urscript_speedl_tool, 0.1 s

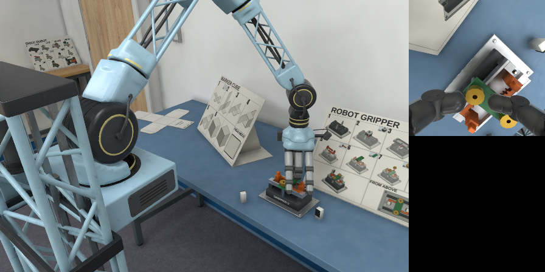R 269 621 939, 0 100 -3, -16 -3 -99, 26, tips 0 -26 157, 30 122 159, 0 24 160, -30 121 160. Base. Camera 717, -3 44 90, 100 6 0

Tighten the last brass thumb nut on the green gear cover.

speedl(in_tool([0.004, -0.003, -0.001, 0.00, 0.06, -1.86]), a=5)
rq_move(210)
set_thumb([0.000, 0.000, 0.000])
set_index([0.000, 0.000, 0.000])
set_middle([0.000, 0.000, 0.000])
set_ring([0.000, 0.000, 0.000])
set_base([0.000, 0.000, 0.00])
